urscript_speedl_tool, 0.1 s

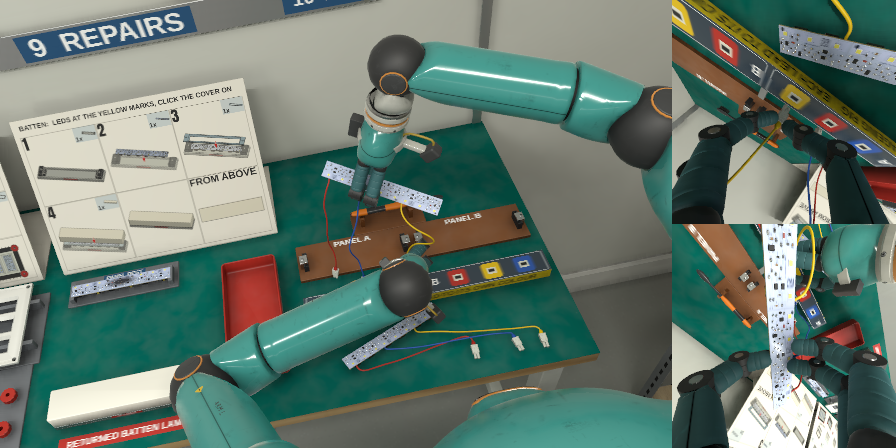R -18 670 632, -20 98 8, -33 1 -94, 16, tips 0 -20 130, 12 15 130, -12 10 132. L 18 844 591, -1 77 63, -77 40 -49, 24, tips 0 6 143, 12 -14 142, -12 -57 147. Base. Camera 910, -8 76 64, 99 10 0

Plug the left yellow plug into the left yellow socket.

speedl(in_tool([0.000, 0.000, 0.000, 0.00, 0.00, 0.00]), a=5) # right
rq_move(254) # right
set_thumb([0.000, 0.000, 0.000]) # right
set_index([0.000, 0.000, 0.000]) # right
set_middle([0.000, 0.000, 0.000]) # right
speedl(in_tool([0.024, 0.013, 0.021, -0.07, -0.30, 0.03]), a=5) # left
rq_move(235) # left
set_thumb([0.000, 0.000, 0.000]) # left
set_index([0.000, 0.000, 0.000]) # left
set_middle([0.000, 0.000, 0.000]) # left
set_base([0.000, 0.000, 0.00])
